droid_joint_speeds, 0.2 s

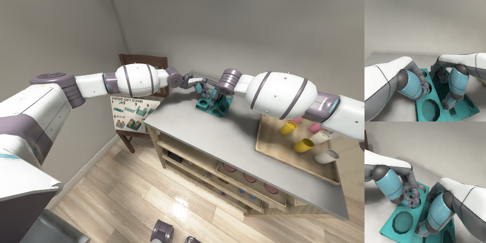R joints 107 26 -94 97 -137 69 -90, 801 59 865, 1 17 -99, 100 -10 0, 56, tips 23 5 153, 21 108 155, 8 54 92. L joints 93 51 -80 96 78 -28 51, 805 106 875, -7 -67 -74, -99 10 0, 0, tips 22 -52 152, 27 -65 154, 9 -55 84. Torso joints 428. Base. Head 22 52. Camera 209 28 1374, 57 23 -79, 38 -93 0

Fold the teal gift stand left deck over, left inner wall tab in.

[0.00, 0.00, 0.00, -0.01, 0.00, -0.01, 0.00, 0.55, -0.002, 0.006, -0.001, 0.000, 0.000, 0.000, 0.000, 0.000, 0.000, 0.03, 0.01, 0.03, 0.02, 0.04, -0.05, -0.01, 1.00, -0.002, 0.010, 0.003, 0.002, -0.003, 0.004, 0.000, 0.000, -0.019, 0.001, 0.000, 0.000, 0.00, 0.00, 0.00]
